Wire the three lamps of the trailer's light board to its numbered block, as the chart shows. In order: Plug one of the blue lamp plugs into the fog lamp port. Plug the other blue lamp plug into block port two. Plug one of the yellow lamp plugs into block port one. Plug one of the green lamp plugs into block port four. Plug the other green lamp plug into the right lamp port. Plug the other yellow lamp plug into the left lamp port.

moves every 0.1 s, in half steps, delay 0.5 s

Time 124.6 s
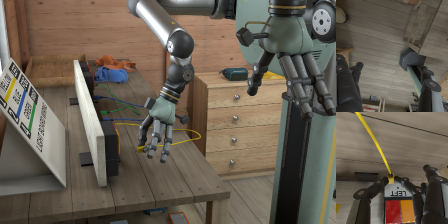C520 R486619512455586476546499411009t500484645i523577646m500511647r477577646e483523584 L551553421500600500459500591126t500576645i523399630m500426647r477399630e617458460

R487504484
R492502491
hold
hold
R500498503
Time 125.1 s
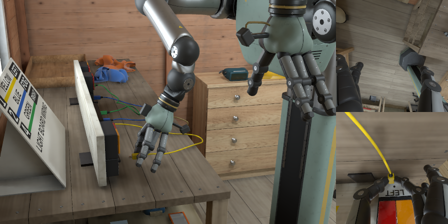C520 R482621504452586484531499405009t500484644i523578645m500511647r477578645e490523573 L551554421500600500459500591126t500576645i523399630m500426647r477399630e617458460

hold
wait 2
R501500506
hold
hold
R500498503
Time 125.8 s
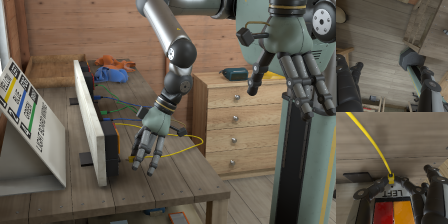C520 R481621502452586484531499405009t500484644i523578645m500511647r477578645e490524572 L551554421500600500459500591126t500576645i523399630m500426647r477399630e617458460

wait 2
R497496500
R493496499
R487496497
R484496498
R485496496498500499500
R487496497
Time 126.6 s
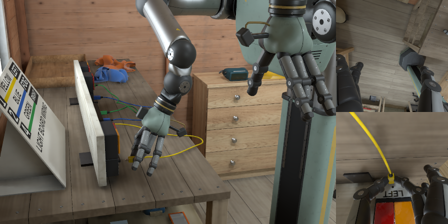C520 R481622502452586484531499405009t500484644i523578645m500511647r477578645e490524573 L551554421500600500459500591126t500576645i523399630m500426647r477399630e617458460

R491498498
R494498501500500500500
hold
R499498502
R499498502500500500500
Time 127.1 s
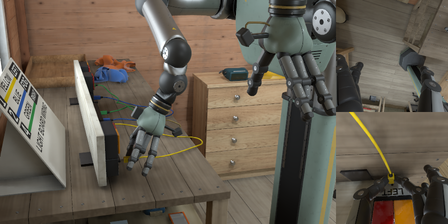C520 R477621501452586483531499405009t500484644i523578645m500511647r477578645e489524573 L551554421500600500459500591126t500576645i523399630m500426647r477399630e617458460

hold
hold
hold
R502498501
hold
